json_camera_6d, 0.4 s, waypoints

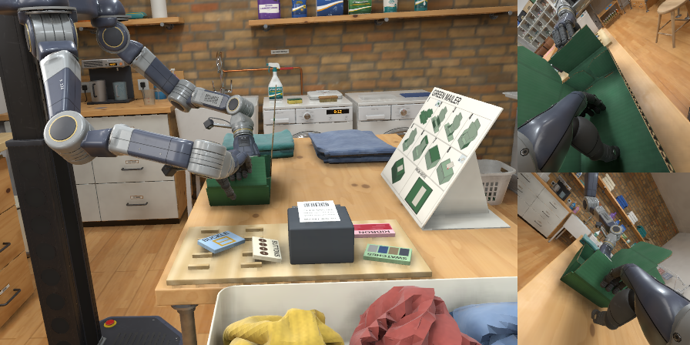R -63 32 1128, 24 67 70, 4 -73 68, 45, tips 15 17 124, 21 77 125, 4 77 125, -13 78 122, -27 80 109. L -48 29 1365, 6 96 27, -11 -27 96, 74, tips 16 -1 124, 21 -90 125, 4 -91 125, -12 -92 121, -28 -94 108. Base. Camera 1283, -5 -96 -28
{"right": {"position": [-0.063, 0.032, 1.128], "rotation": [-0.970, 0.137, 0.200, 0.038, -0.729, 0.684], "gripper": 0.045, "thumb": [0.015, 0.017, 0.124], "index": [0.021, 0.077, 0.125], "middle": [0.004, 0.077, 0.125], "ring": [-0.013, 0.078, 0.122], "little": [-0.027, 0.080, 0.109]}, "left": {"position": [-0.048, 0.029, 1.365], "rotation": [-0.992, 0.086, -0.088, -0.108, -0.265, 0.958], "gripper": 0.074, "thumb": [0.016, -0.001, 0.124], "index": [0.021, -0.090, 0.125], "middle": [0.004, -0.091, 0.125], "ring": [-0.012, -0.092, 0.121], "little": [-0.028, -0.094, 0.108]}, "base": [0.000, 0.000, 0.000]}

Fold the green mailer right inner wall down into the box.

{"right": {"position": [-0.059, 0.011, 1.158], "rotation": [-0.971, 0.130, 0.202, 0.010, -0.816, 0.578], "gripper": 0.045, "thumb": [0.016, 0.016, 0.124], "index": [0.021, 0.077, 0.125], "middle": [0.003, 0.077, 0.126], "ring": [-0.013, 0.078, 0.121], "little": [-0.028, 0.080, 0.110]}, "left": {"position": [-0.048, 0.042, 1.372], "rotation": [-0.993, 0.082, -0.087, -0.107, -0.282, 0.953], "gripper": 0.073, "thumb": [0.015, -0.004, 0.125], "index": [0.021, -0.091, 0.125], "middle": [0.004, -0.091, 0.126], "ring": [-0.012, -0.092, 0.122], "little": [-0.027, -0.093, 0.108]}, "base": [0.000, 0.000, 0.000]}
